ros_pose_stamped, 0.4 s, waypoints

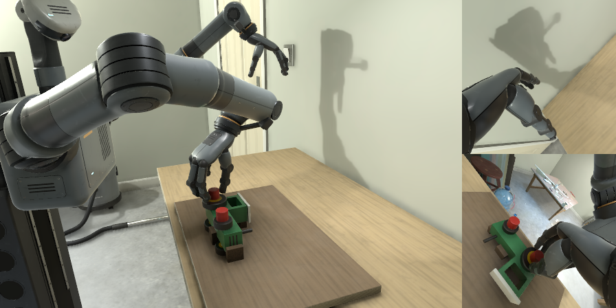R 416 -135 113, -1 1 -100, -83 -55 0, 32, tips 17 23 123, 26 71 124, 6 71 124, -13 40 66. L 627 325 330, 0 0 -100, -100 0 0, 96, tips 17 13 122, 29 -106 123, 6 -107 125, -18 -107 121. Camera 427 -826 428, 5 95 -32, 100 -7 -5
right_pose: {position: {x: 0.4163, y: -0.1353, z: 0.1135}, orientation: {x: -0.881, y: 0.473, z: 0.007, w: 0.003}}
right_gripper: {position: 0.0318}
right_thumb: {thumb_x: 0.0170, thumb_y: 0.0226, thumb_z: 0.1235}
right_index: {index_x: 0.0257, index_y: 0.0708, index_z: 0.1242}
right_middle: {middle_x: 0.0056, middle_y: 0.0710, middle_z: 0.1241}
right_ring: {ring_x: -0.0131, ring_y: 0.0400, ring_z: 0.0665}
left_pose: {position: {x: 0.6265, y: 0.3245, z: 0.3298}, orientation: {x: -0.707, y: 0.707, z: 0.002, w: 0.001}}
left_gripper: {position: 0.0960}
left_thumb: {thumb_x: 0.0169, thumb_y: 0.0126, thumb_z: 0.1220}
left_index: {index_x: 0.0291, index_y: -0.1060, index_z: 0.1235}
left_middle: {middle_x: 0.0056, middle_y: -0.1069, middle_z: 0.1246}
left_ring: {ring_x: -0.0180, ring_y: -0.1070, ring_z: 0.1210}

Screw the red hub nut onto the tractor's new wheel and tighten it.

right_pose: {position: {x: 0.4168, y: -0.1367, z: 0.1138}, orientation: {x: -0.999, y: 0.042, z: 0.001, w: 0.000}}
right_gripper: {position: 0.0319}
right_thumb: {thumb_x: 0.0171, thumb_y: 0.0225, thumb_z: 0.1235}
right_index: {index_x: 0.0252, index_y: 0.0709, index_z: 0.1242}
right_middle: {middle_x: 0.0056, middle_y: 0.0705, middle_z: 0.1241}
right_ring: {ring_x: -0.0132, ring_y: 0.0400, ring_z: 0.0666}
left_pose: {position: {x: 0.6260, y: 0.3245, z: 0.3299}, orientation: {x: -0.707, y: 0.707, z: 0.002, w: 0.001}}
left_thumb: {thumb_x: 0.0168, thumb_y: 0.0126, thumb_z: 0.1220}
